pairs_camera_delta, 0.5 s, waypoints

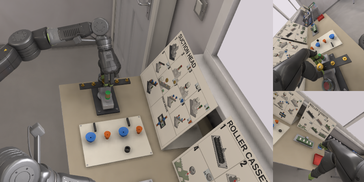R -132 259 643, -12 67 74, 99 3 13, 96, tips 15 -12 123, 21 106 124, 4 106 125, -13 107 122, -28 104 102. L -129 -43 1151, -12 67 74, -44 -70 57, 28, tips 15 -24 125, 24 -67 125, 6 -66 125, -10 -43 56, -22 -42 51. Base. Camera 954, 11 -66 -74

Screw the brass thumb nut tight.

R: position x=-1 y=-1 z=+0 | L: position x=-1 y=+0 z=+2 rotation rx=+6.5 ry=-34.8 rz=-38.6 grip=+5 thumb thumb_x=+0 thumb_y=+1 thumb_z=-1 index index_x=+0 index_y=-2 index_z=+0 middle middle_x=+0 middle_y=-3 middle_z=+0 ring ring_x=+0 ring_y=+1 ring_z=+4 little little_x=+0 little_y=+1 little_z=+3
